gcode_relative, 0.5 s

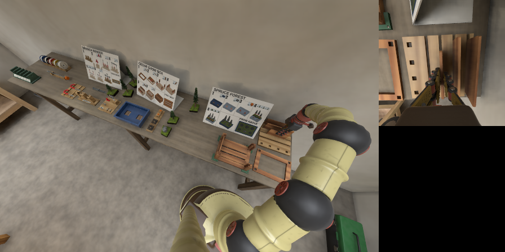R 770 -40 78, 0 0 -100, 96 28 0, 7. Base. Camera 33 232 928, 37 30 -88, 62 -78 0

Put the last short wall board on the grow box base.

G91 G1 X-7.7 Y2.3 Z25.2 A-0.3 B0.0 C-2.7 S0.1
